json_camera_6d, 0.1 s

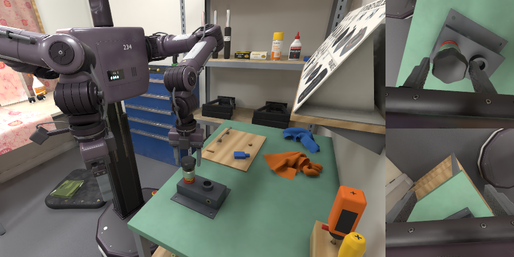R -217 124 481, 4 90 44, -50 -36 79, 110. L -16 115 686, 4 90 44, 98 4 -17, 63. Camera 534, -4 -90 -44
{"right": {"position": [-0.217, 0.124, 0.481], "rotation": [-0.866, 0.247, -0.435, -0.499, -0.364, 0.786], "gripper": 0.110}, "left": {"position": [-0.016, 0.115, 0.686], "rotation": [0.168, -0.440, 0.882, 0.985, 0.039, -0.169], "gripper": 0.063}}

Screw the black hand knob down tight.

{"right": {"position": [-0.217, 0.124, 0.481], "rotation": [-0.866, 0.246, -0.436, -0.499, -0.364, 0.787], "gripper": 0.110}, "left": {"position": [-0.016, 0.114, 0.687], "rotation": [-0.187, -0.428, 0.884, 0.982, -0.117, 0.151], "gripper": 0.063}}
